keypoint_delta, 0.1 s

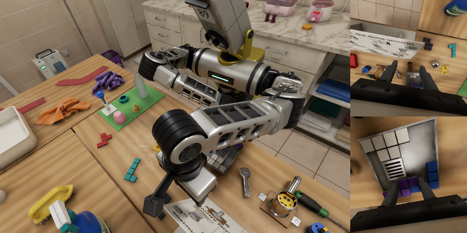R 116 681 454, 0 100 0, -76 0 65, 50. L -23 422 154, 0 100 0, -67 0 74, 57. Base. Camera 714, -9 74 67, 99 13 0

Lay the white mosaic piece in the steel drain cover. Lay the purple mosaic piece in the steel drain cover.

R500508500494500505506500495 L500500500 B500500500
